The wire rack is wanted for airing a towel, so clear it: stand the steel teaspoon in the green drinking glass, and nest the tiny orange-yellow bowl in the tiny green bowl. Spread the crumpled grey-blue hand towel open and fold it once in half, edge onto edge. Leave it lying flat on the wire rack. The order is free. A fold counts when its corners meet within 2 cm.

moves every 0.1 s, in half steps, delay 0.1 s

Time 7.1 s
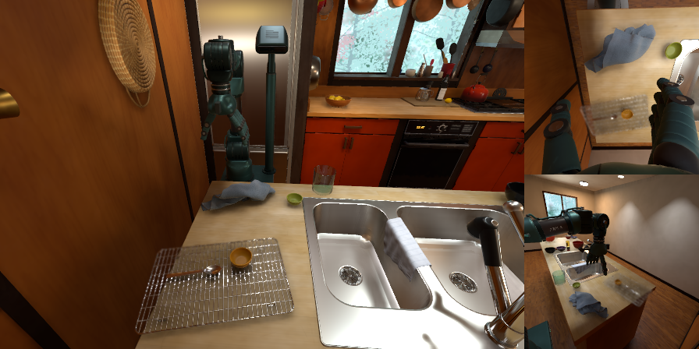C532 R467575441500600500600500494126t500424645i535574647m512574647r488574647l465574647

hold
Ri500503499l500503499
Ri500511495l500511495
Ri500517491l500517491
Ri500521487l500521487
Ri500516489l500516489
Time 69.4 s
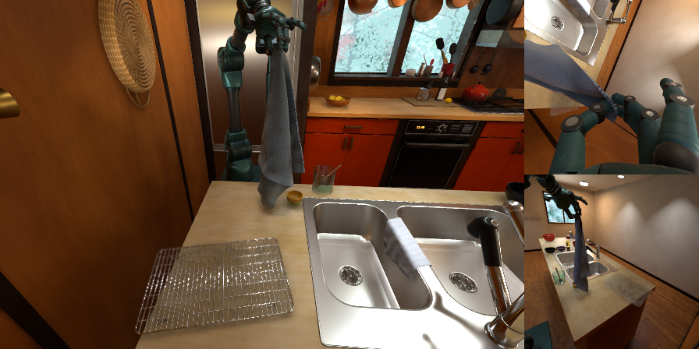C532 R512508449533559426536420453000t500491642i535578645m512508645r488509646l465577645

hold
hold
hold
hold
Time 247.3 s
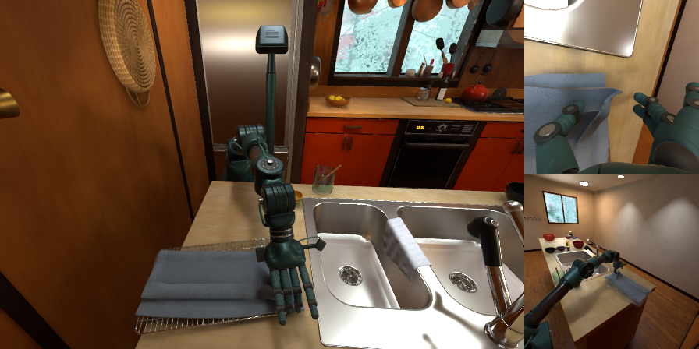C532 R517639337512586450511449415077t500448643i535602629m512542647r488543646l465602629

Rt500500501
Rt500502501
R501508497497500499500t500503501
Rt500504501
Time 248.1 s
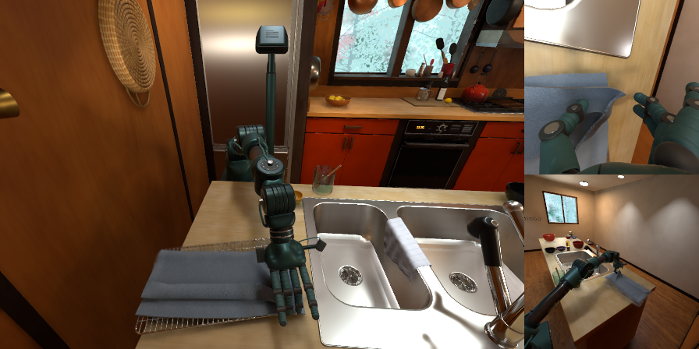C532 R517639337513585449510448415070t500455645i535602629m512542647r488543646l465602629

R499504498t500502500
hold
R499500498
R499492498
R500482500t500502499m500498500r500498500
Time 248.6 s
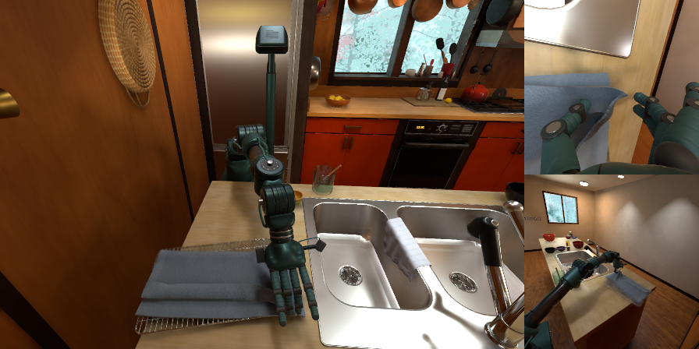C532 R517639336513585449510448415067t500457645i535602629m512542647r488543646l465602629

R497472504500500500500t500505499m500494500r500494500
R493466512t500508499m500491500r500491500
R482476527504500503500t500510500m500489500r500489501
R475488539506500504500t500512500m500489500r500488500
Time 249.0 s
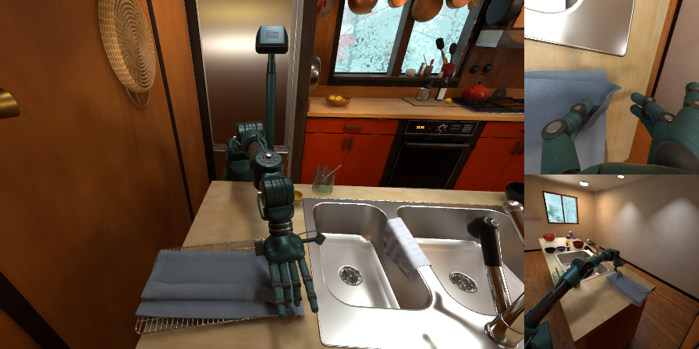C532 R515633339512585450511448415054t500463644i535602629m512534647r488535646l465602629

R469496546508500503500t500512500m500489500r500488500
R468498549508502503500t500503499i500499501m500497499r500498499l500499501
R468502549508502503500t500508498i500498502m500494499r500495499l500495504
R468500549509500505500t500502500i500501500m500498500r500498500l500501500
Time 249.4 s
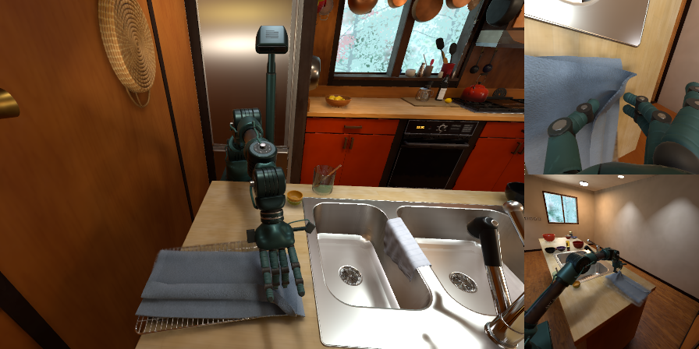C532 R509633349510588454511453412037t500471644i535602630m512526646r488526646l465601630

R467500550511500504500t500501500i500501500m500499500r500500501l500501499
R471500545510500502500t500505499i500498502m500496499r500496499l500500501
R477500536505500502500t500501500i500499500m500499500r500499500l500501499
R485500523504500503500t500501500
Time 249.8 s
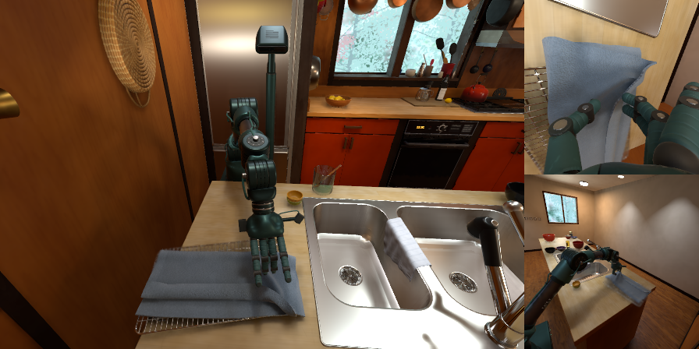C532 R503633358509591459512458410030t500474644i535600632m512522646r488523646l465601630

R493502512t500505499i500501499m500496499r500496499l500499501
R497500504t500500501i500504497m500500501r500500501l500503497
Rt500504499i500503498m500497499r500496499l500502498
Rt500499501i500504496m500502501r500501501l500504496
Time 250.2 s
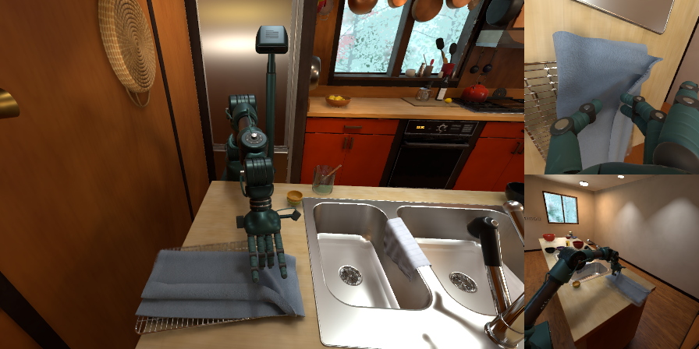C532 R502633360508591460512459410028t500476644i535601631m512521646r488522646l465599632

R496500500t500496501i500502498m500504501r500503501
R481498498t500492501i500503497m500508501r500508501l500504496
R458496496t500492500i500503497m500508500r500508500
R427496492t500494500i500504496
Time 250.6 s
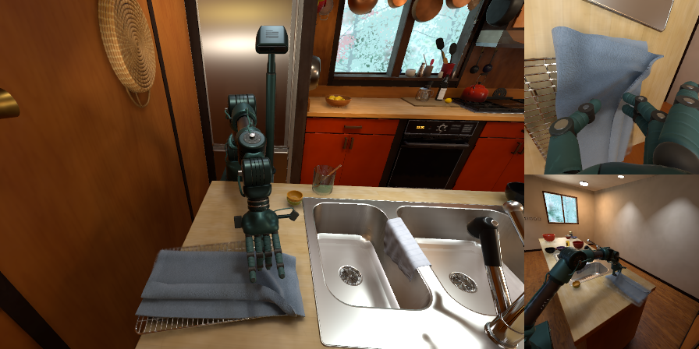C532 R498633360508591460512459410038t500471644i535600632m512527647r488527647l465599633

R398494488
R382492487i500503498m500501500r500501500
R375492486l500504496
R375494486498496501500
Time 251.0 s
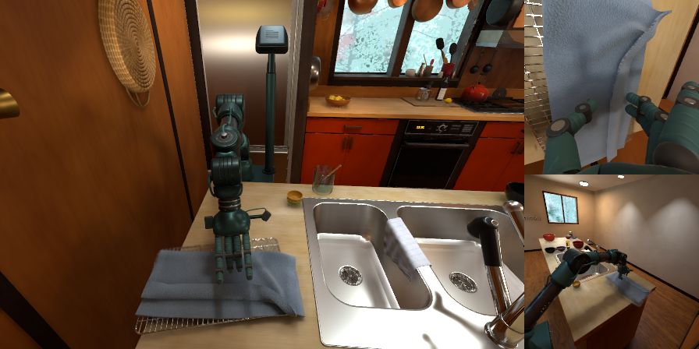C532 R474631357508591460512459410044t500468644i535601630m512530646r488530647l465598633

R378498487496490504500
R383502489490482507500
R385506488487476511500l500506494
R390508490486474512500
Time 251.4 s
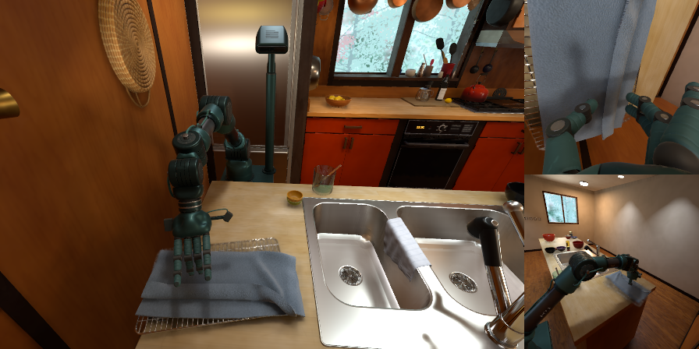C532 R449632354508589455525455414044t500468644i535602629m512530646r488530647l465598633

R392510489486472512500l500504496
R395510490486472512500l500504496
R408508490487476511500
R429504493490482507500l500504496
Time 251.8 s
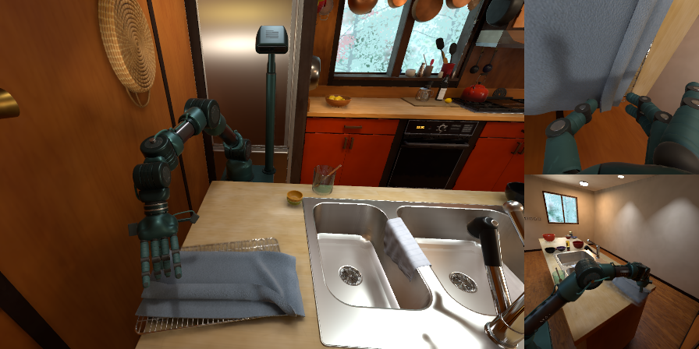C532 R428633352510585449545450426044t500468644i535602629m512530646r488530647l465598633

R455504495494488505500
R477504498
hold
R500500500l500504496
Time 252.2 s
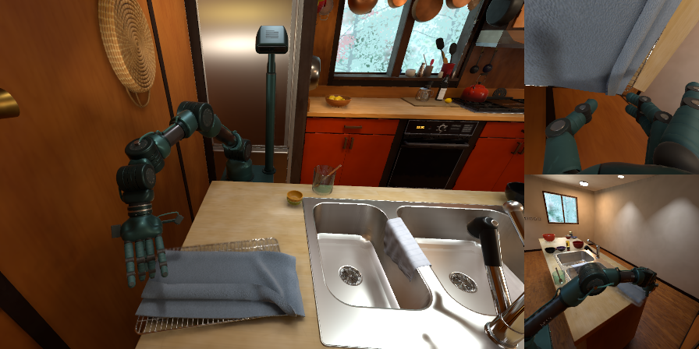C532 R422634351511584447550449430044t500468644i535602629m512530646r488530647l465598633

hold
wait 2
R499508498l500506494
R499518494
R498528487l500504496
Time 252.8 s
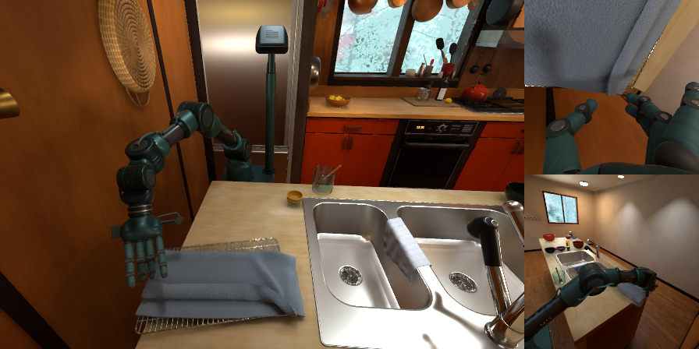C532 R422636351511584447550449430044t500468644i535602629m512530646r488530647l465599633

R500530482l500504496
R506524477
R513512471l500504496
R516504470
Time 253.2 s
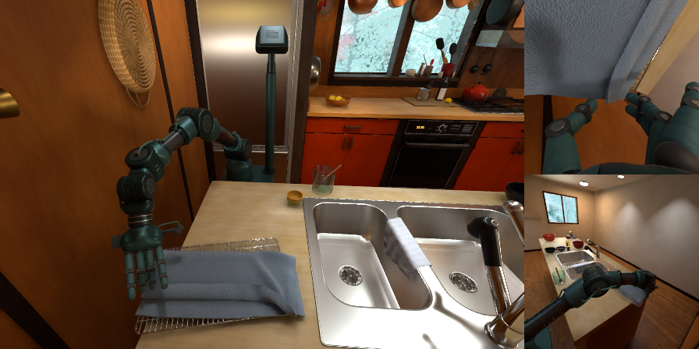C532 R423640346511584447550449430044t500468644i535602629m512530646r488530647l465598633

R518500469
R522500469
R524498472l500504496
R525498474
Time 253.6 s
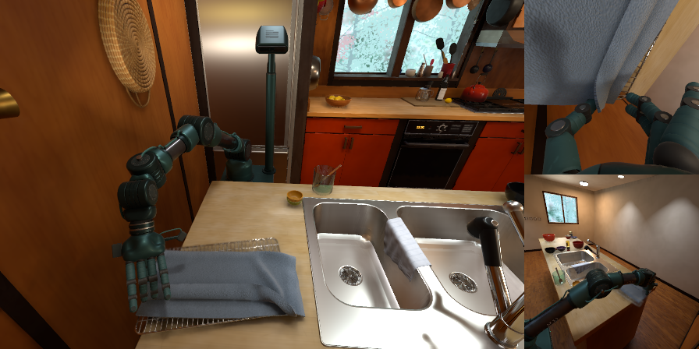C532 R427640340511584447550449430044t500468644i535602629m512530646r488530647l465598633

R527494478
R532496480
R535494485l500506494
R541498489
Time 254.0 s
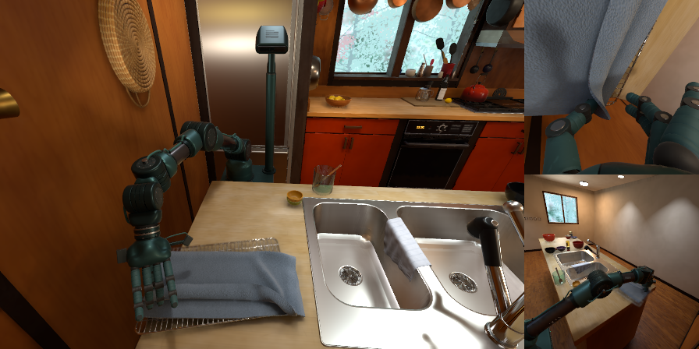C532 R434639336511584447550449430044t500468644i535602629m512530646r488530647l465598633

R545498491l500504496
R546498493l500504496
R548496494
R547498497l500504496
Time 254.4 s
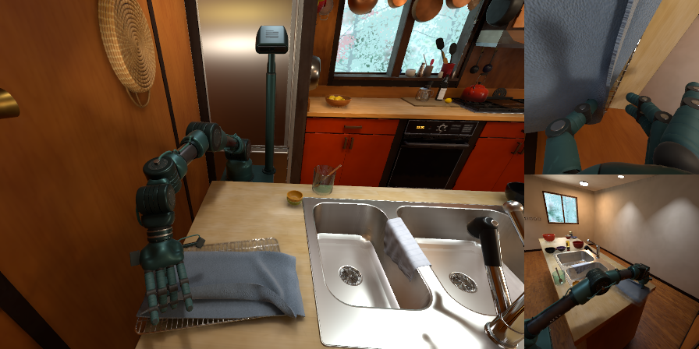C532 R443639334511584447550449430044t500468644i535602629m512530646r488530647l465598633

R550498498
R549500500
R549500500
R540500500l500504496
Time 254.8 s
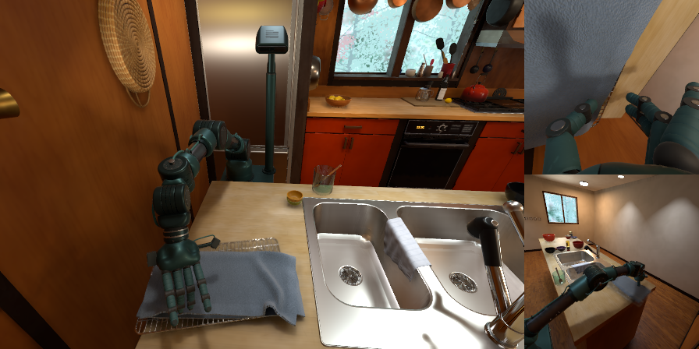C532 R453638334511584447550449430044t500468644i535602629m512530646r488530647l465598633

R529500499
R513500500
R504500500
Rl500506494
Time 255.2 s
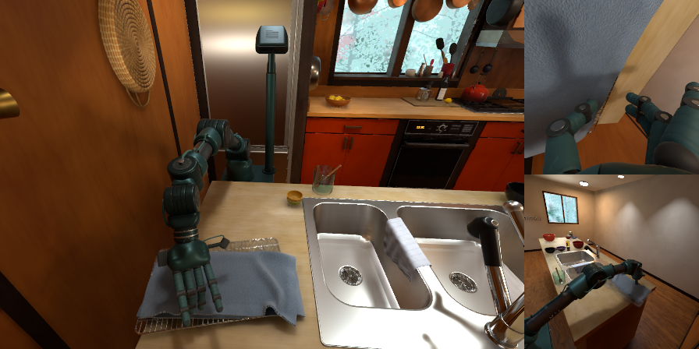C532 R457638334511584447550449430044t500468644i535602629m512530646r488530647l465598633

hold
R498500501t500501500m500498500r500498500l500505496
R493496508t500505500m500495500r500495500
R487488515
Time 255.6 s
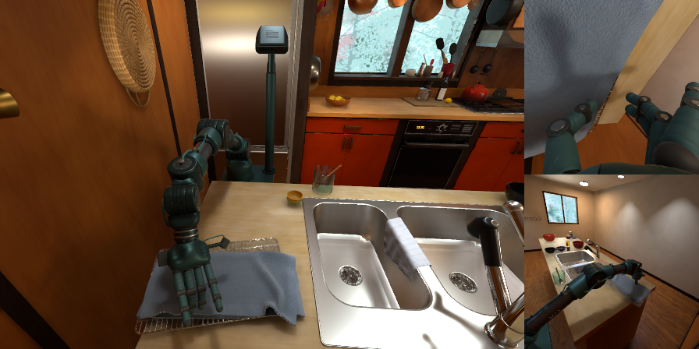C532 R457638335511584447550449430041t500469644i535602629m512528646r488528647l465601630

R478484527502506499500t500505500m500495500r500495500
R472486538505514497500t500501500m500499500r500499500
R472492543510524497500t500504499i500498502m500497499r500496499l500499501
R475500544513530498500t500501500i500501500m500499500r500499500l500500499
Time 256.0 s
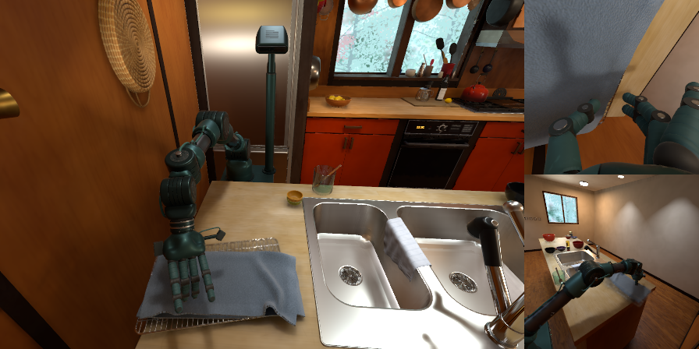C532 R452636342508585449542451424034t500473644i535602629m512524646r488524646l465603629

R477506545514534497500t500502500m500499500r500499500l500499500
R476506546514534497500t500506499i500498501m500495499r500496499l500498502
R477510540513530496500t500501500i500500499m500500501r500499500l500502498
R483516533510524497500t500502500i500501499m500499500r500498500
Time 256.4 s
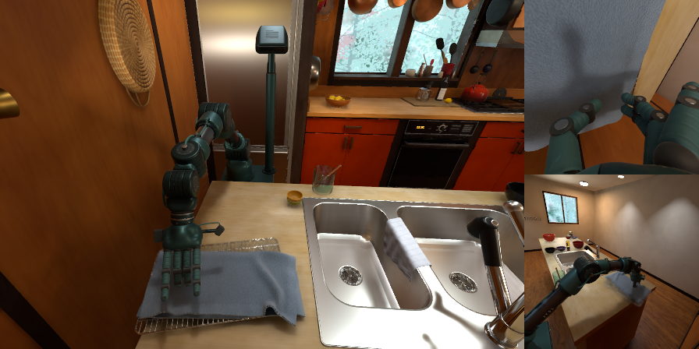C532 R447637351499590456522457412028t500476644i535599632m512521646r488521646l465599632

R487526520506516499500t500499501i500504496m500502501r500502501l500504496
R495530509504508500500i500504496
R499524503m500501500
R500514500
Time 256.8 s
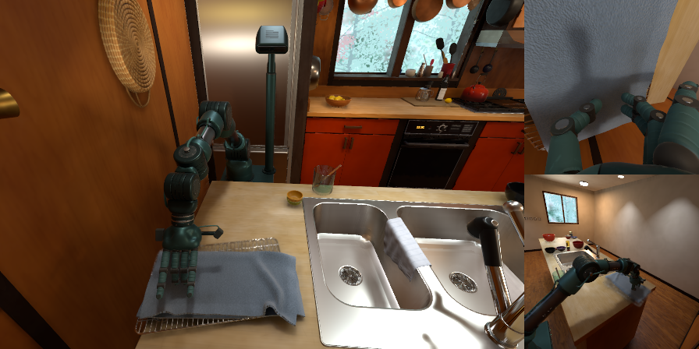C532 R445642354496591459515460409030t500475644i535599633m512523647r488523647l465599632

R500506500
R500504500i500504496
Rt500499500
hold
Ri500504496
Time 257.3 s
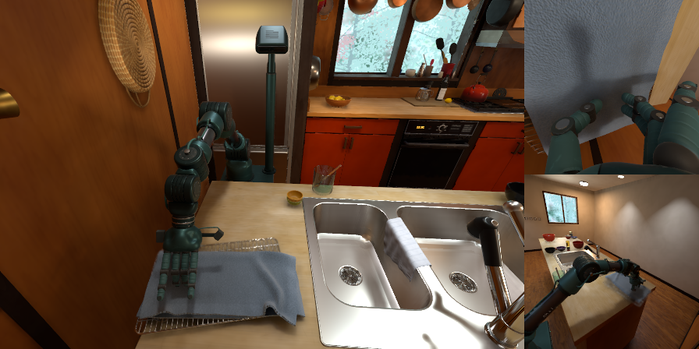C532 R445643354496591460515461409029t500476644i535598633m512523646r488523647l465599632

R499502498t500498500
R491502500
R482502500
R472502498499500503500t500497501i500504496
R470500497
R478488500i500506494
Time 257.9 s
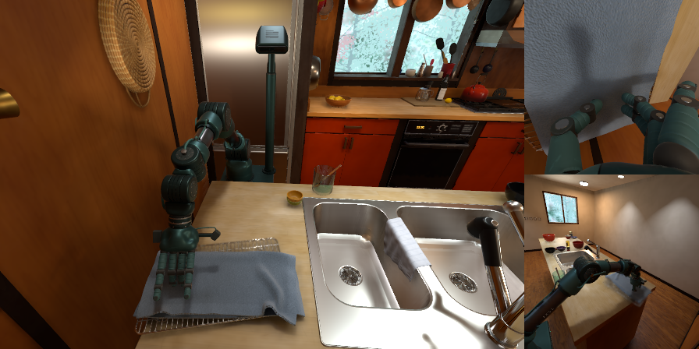C532 R441643353495591459515461409029t500476644i535598633m512523646r488523647l465599632

R488476499t500497501
R497466499t500497501
R498464501t500499500i500504496
R500476500t500501500
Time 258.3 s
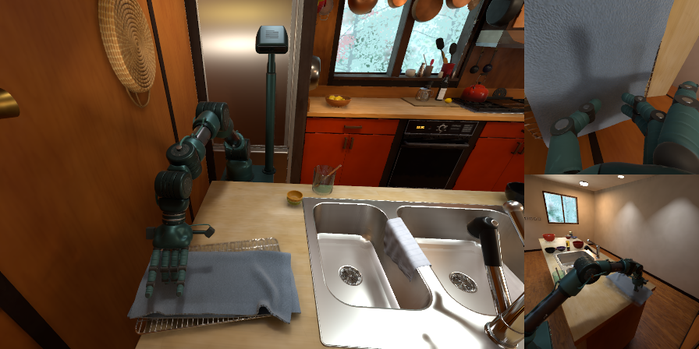C532 R439638353495591459515460409031t500474645i535599632m512523646r488523647l465599632

R500490500
hold
R500500500
Ri500504496
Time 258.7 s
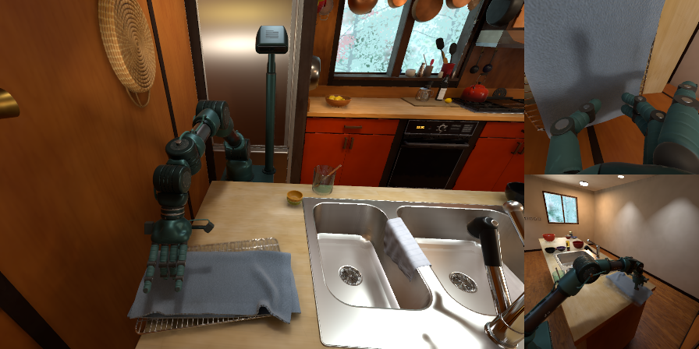C532 R439636353495591459515460409031t500474645i535598633m512523646r488523647l465599632

hold
R510500502
R528500506
R557500512501500497500i500504496
R587498517502500495500
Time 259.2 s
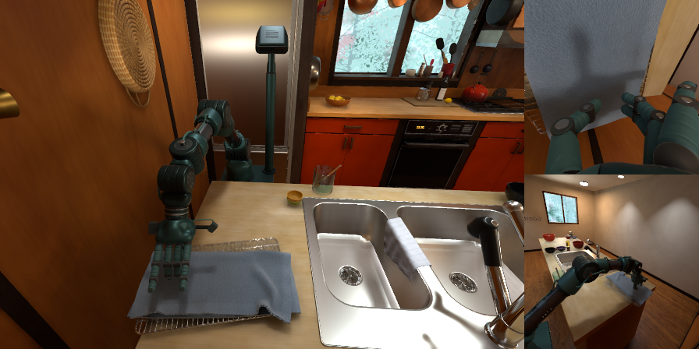C532 R444636355496591459515460409031t500474645i535598633m512523646r488523647l465599632

R609498522501498493500
R620500526501498493500
R618500526500498491500i500504496
R620500526500498491500i500506494
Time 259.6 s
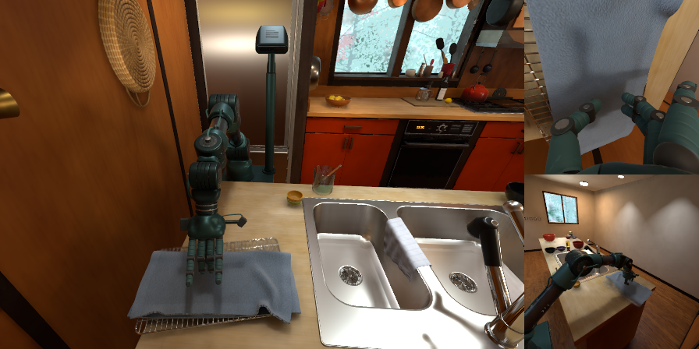C532 R468636360501592460514460409031t500474645i535598633m512523646r488523647l465599632

R618500526501498493500
R616500523501498493500
R599502520i500504496
R572500516500500496500
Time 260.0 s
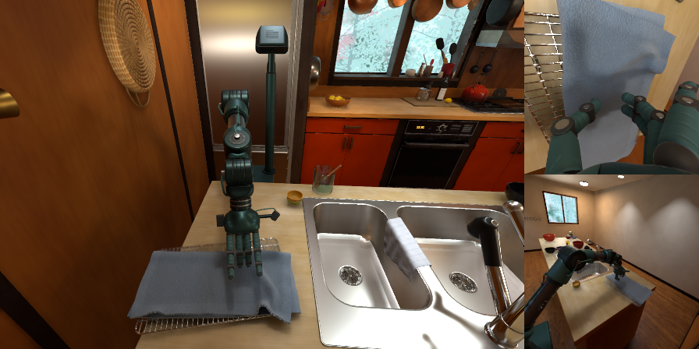C532 R492636364505591460513460409031t500474645i535599632m512523646r488523647l465599632

R540500509500500496500
R518500505
hold
Ri500504496
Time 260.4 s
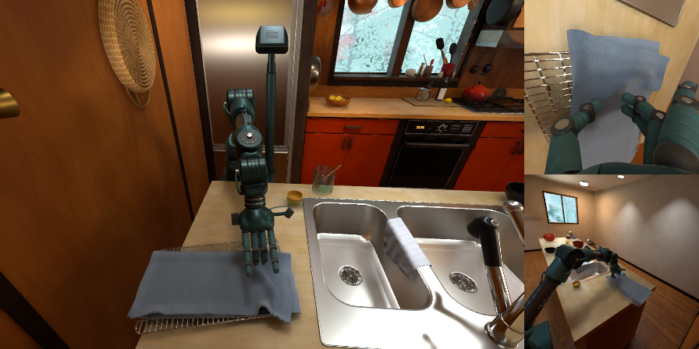C532 R497636366507591460512459409031t500474645i535598633m512523646r488523647l465599632

hold
hold
hold
R499500498i500504496
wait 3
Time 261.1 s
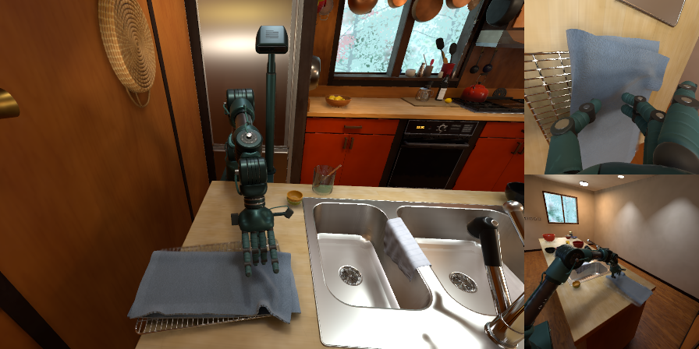C532 R497636366507591460512459409031t500474645i535598633m512523646r488523647l465599632

R509502491i500504496
R523502480502500499500
R539506467i500506494
R548508458504500498500
R552512456504498498500
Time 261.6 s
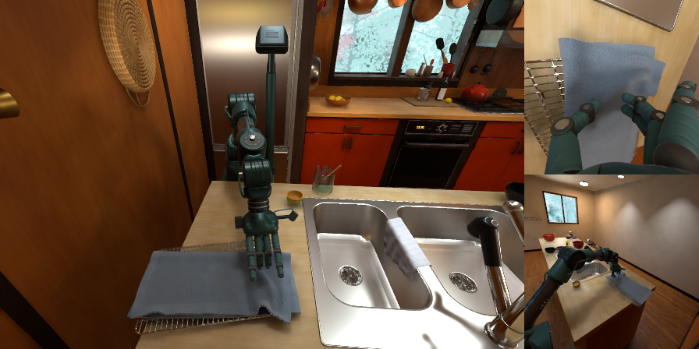C532 R503636361508592461512460409031t500474645i535598633m512523646r488523647l465599632

R545516460504498498500i500504496
R530522474502500499500
R514526488
R503520496
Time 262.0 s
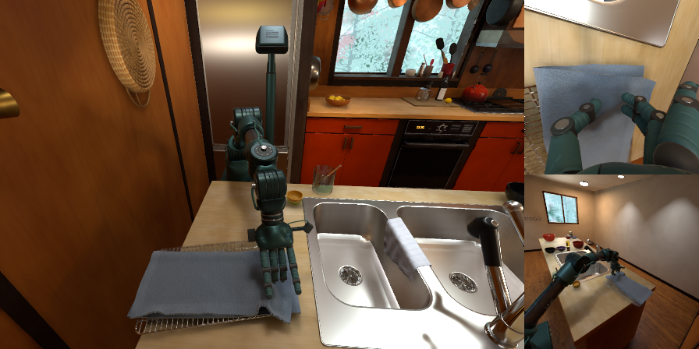C532 R511640354509593463512463408031t500474645i535599633m512523646r488523647l465599632

R500514500
R500506500i500504496
hold
hold
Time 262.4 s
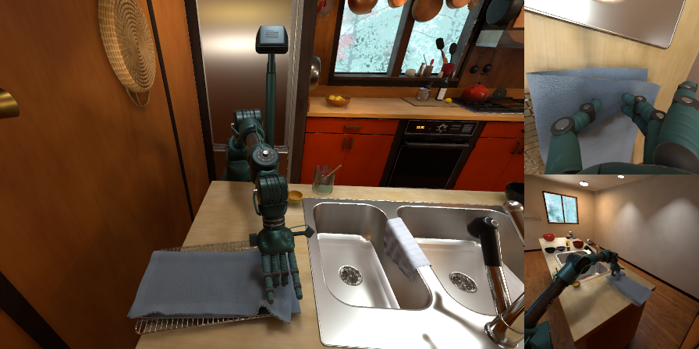C532 R511643354509593463512462408030t500475645i535598633m512523646r488523647l465599632

R504502507
R507502514i500504496
R510502524
R511502526502500499500t500499500
R512500528
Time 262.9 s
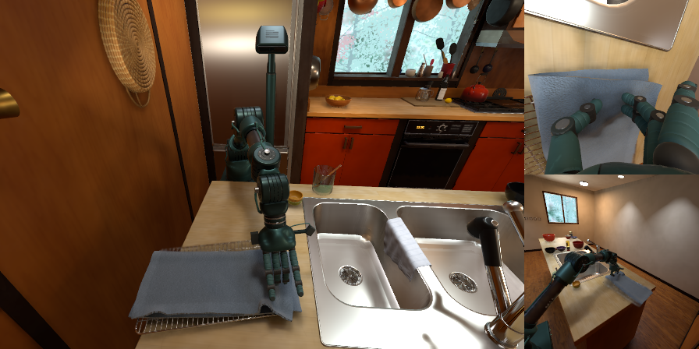C532 R512643357509593463512462408029t500476644i535598633m512523646r488523647l465599632

R511500526t500498500i500504496
R509488518
R504478507499500498500t500497500i500506494
R501470502
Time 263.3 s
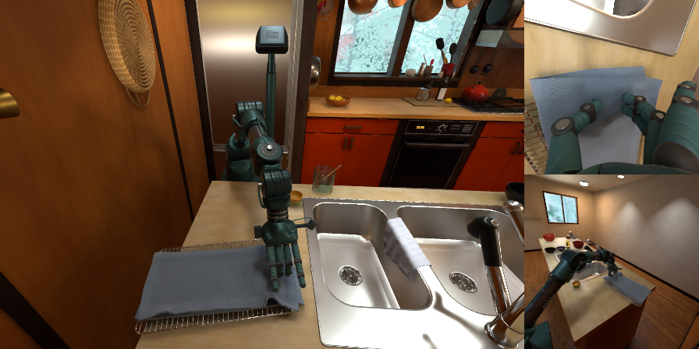C532 R514641362509593464512463408030t500475644i535598633m512523646r488523647l465599632

R500468500t500499500
R500480500i500504496
R500492500t500501500
hold
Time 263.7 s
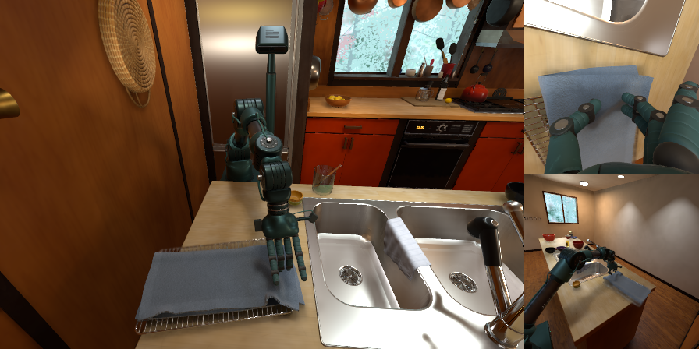C532 R514636362510593464512463408031t500474644i535599632m512523646r488523647l465599632

hold
hold
Ri500504496
R502500499
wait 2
Ri500504496
hold
R499500503
R497502513504500503500
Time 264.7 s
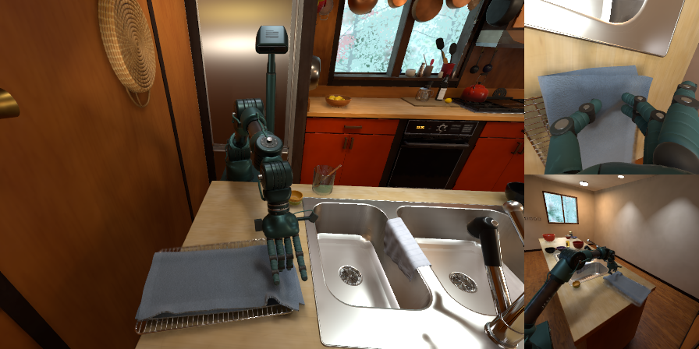C532 R515636362510593464512463408030t500475644i535598633m512523646r488523647l465599632

R495506522508500503500i500504496
R492512533513500503500i500506494
R489516537515500504500
R492522529
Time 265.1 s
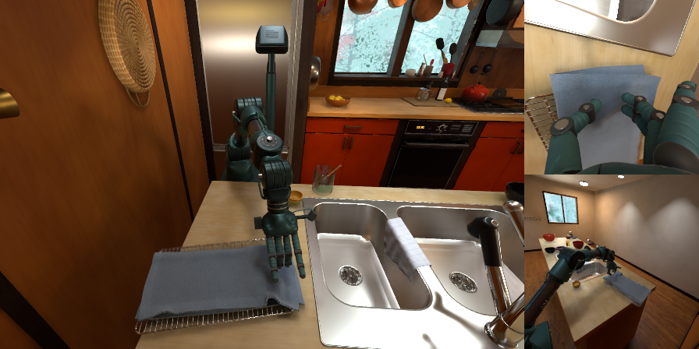C532 R513638367508595469512469406030t500475644i535598633m512523646r488523647l465599632

R496524515505500502500i500504496
R498518505
R500512500
hold
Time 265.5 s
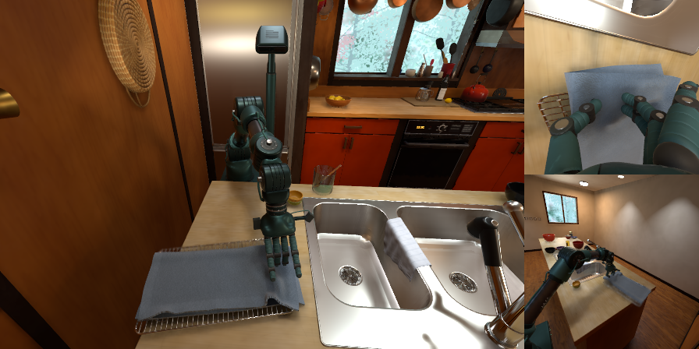C532 R512642370507596473513472405030t500475644i535599633m512523646r488523647l465599632

hold
Ri500504496
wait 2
R500500504
R501500511i500504496
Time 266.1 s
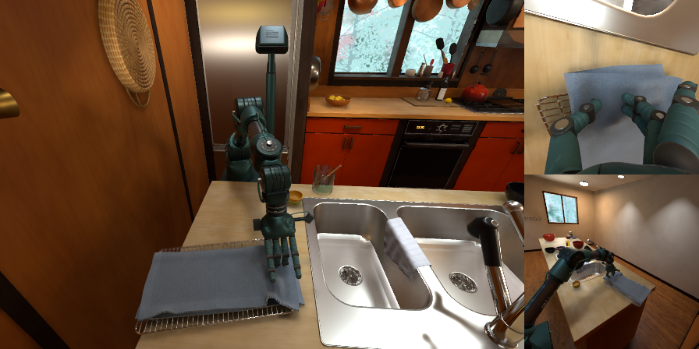C532 R512643370507596473513472405030t500475644i535598633m512523646r488523647l465599632

R499498516
R498498519
R499496521
R500498522i500504496
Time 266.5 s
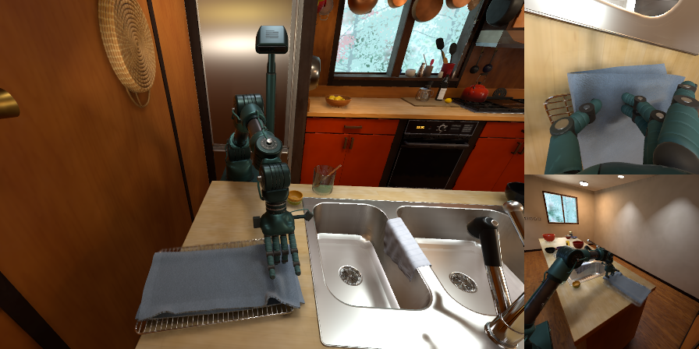C532 R512642373507596473513472405030t500475644i535598633m512523646r488523647l465599632

R500496522
R499496521i500506494
R499500516
R499500512502500499500
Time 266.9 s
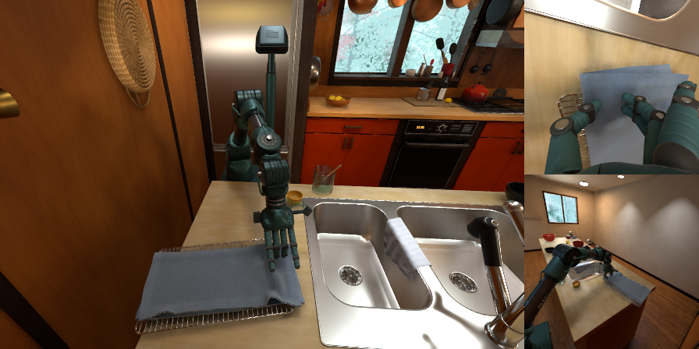C532 R512642378507596473513472405030t500475644i535598633m512523646r488523647l465599632

R501500506i500504496
R499498503
hold
hold
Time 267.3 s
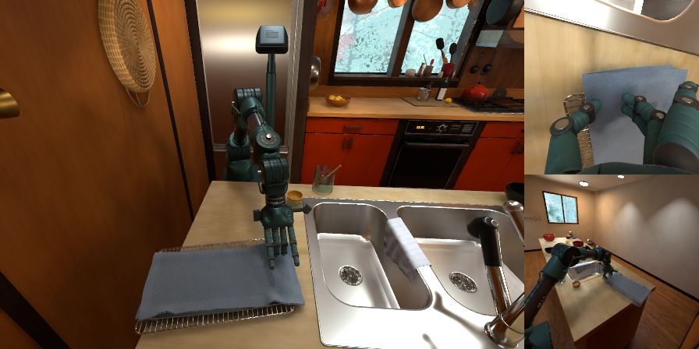C532 R512642379507596473513473405030t500475644i535599633m512523646r488523647l465599632

hold
Ri500504496
hold
R500494500
R500486500
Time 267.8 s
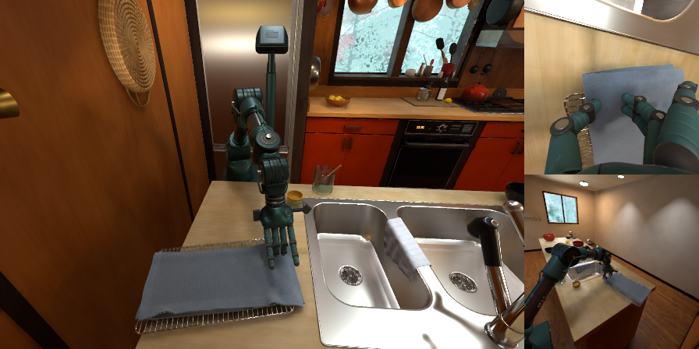C532 R512642379507596474513473405030t500475644i535598633m512523646r488523647l465599632

R500484491i500504496
R500490482
R498500474
R498504470
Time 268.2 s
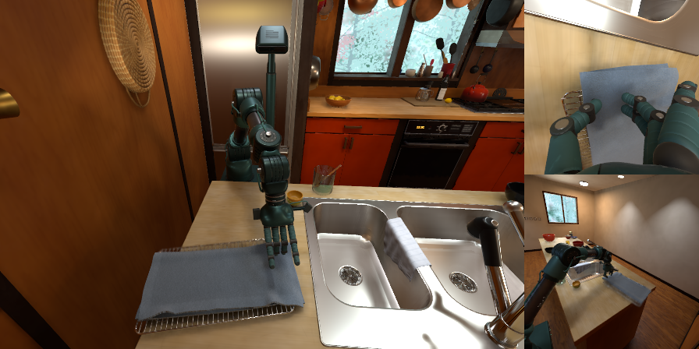C532 R512639377507596474513473405030t500475644i535598633m512523646r488523647l465599632

R499510476i500504496
R499516489
R500516496i500506494
R499514498
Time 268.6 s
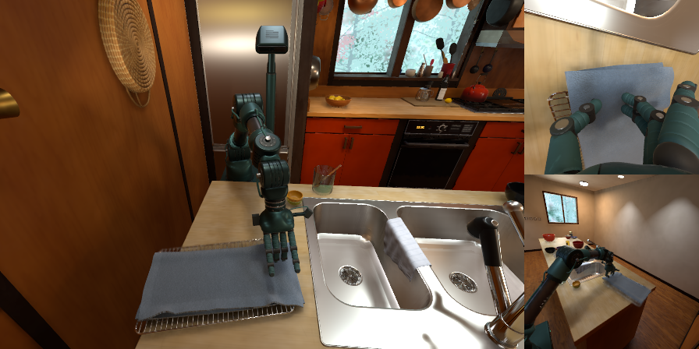C532 R512641373507596474513473405030t500475644i535598633m512523646r488523647l465599632

R500506500
Ri500504496
hold
hold
R501500506
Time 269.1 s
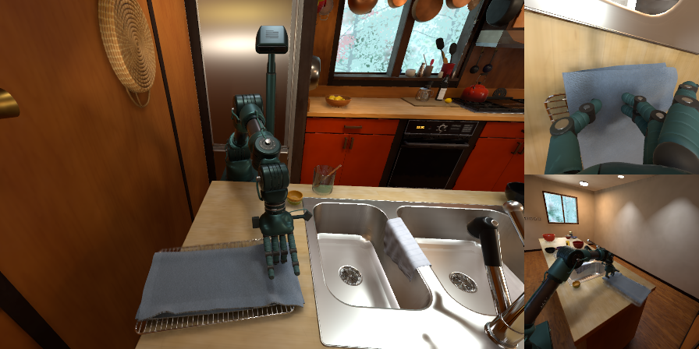C532 R512643373507596474513473405030t500475644i535599633m512523646r488523647l465599632

R499500512
R500498518i500504496
R497498521
R498498523
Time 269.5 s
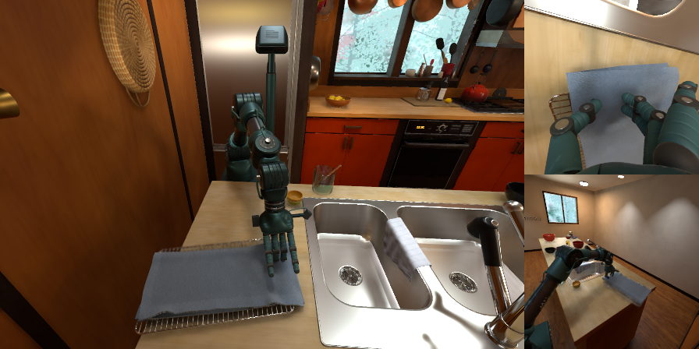C532 R512643375507596474513473405030t500475644i535598633m512523646r488523647l465599632

R498498523
R499498521i500504496
R498494519
R499488512
